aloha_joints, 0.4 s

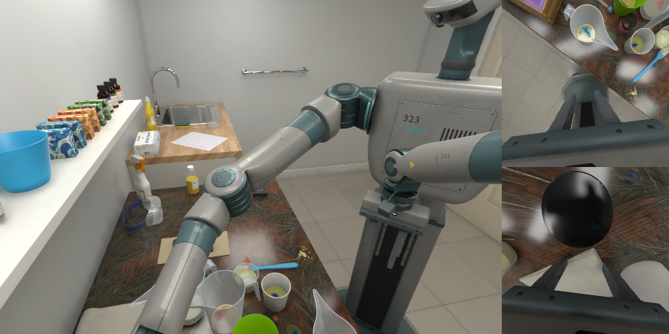R joints 70 23 -90 41 60 -76 -73, 783 -402 816, 6 -39 -92, 99 16 0, 85. L joints 109 -4 -114 137 85 -59 137, 292 -38 1005, 0 0 -100, 0 -100 0, 46. Torso joints 795. Camera 862 -38 1508, -73 -50 -46, -56 83 0
[1.908, -0.062, -1.984, 2.385, 1.491, -1.032, 2.397, 0.36, 1.220, 0.393, -1.576, 0.708, 1.047, -1.328, -1.275, 0.67, 0.795]

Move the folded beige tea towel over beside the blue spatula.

[1.909, -0.061, -1.984, 2.384, 1.493, -1.032, 2.395, 0.36, 1.216, 0.389, -1.576, 0.697, 1.048, -1.322, -1.280, 0.63, 0.795]
